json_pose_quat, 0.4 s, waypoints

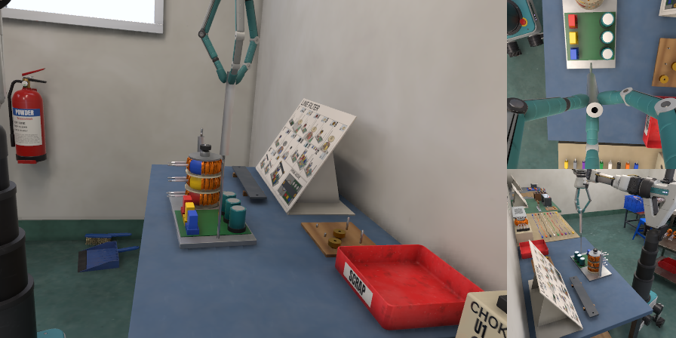R 424 -315 341, 0 0 -100, 71 -70 0, 11, tips 0 -9 198, 12 7 199, -10 7 199. Base. Camera 97 -971 373, 50 82 -27, 86 -50 9
{"arm": {"position": [0.424, -0.315, 0.341], "rotation": [0.001, 0.923, 0.385, -0.001], "gripper": 0.011, "thumb": [0.000, -0.009, 0.198], "index": [0.012, 0.007, 0.199], "middle": [-0.010, 0.007, 0.199]}, "base": [0.000, 0.000, 0.000]}

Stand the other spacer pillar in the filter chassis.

{"arm": {"position": [0.425, -0.316, 0.331], "gripper": 0.015, "thumb": [0.001, 0.008, 0.192], "index": [-0.016, -0.008, 0.185], "middle": [0.015, -0.005, 0.187]}}
